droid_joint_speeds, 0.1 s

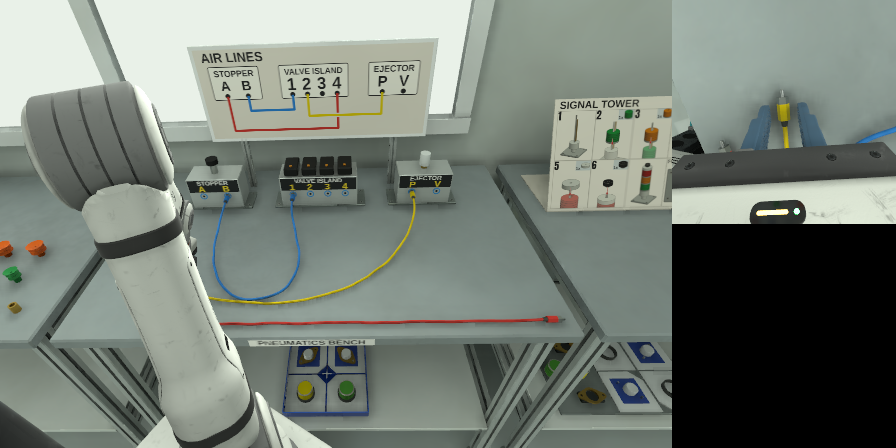R joints -57 12 129 27 30 -74, 253 386 26, -8 29 -95, 95 30 1, 30. Torso joints 370. Base. Camera -14 -224 648, 65 41 -64, 51 -86 -4

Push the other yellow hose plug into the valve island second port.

[0.00, 0.06, 0.04, 0.09, -0.09, -0.10, 0.72, 0.000, 0.000, 0.000, 0.00]
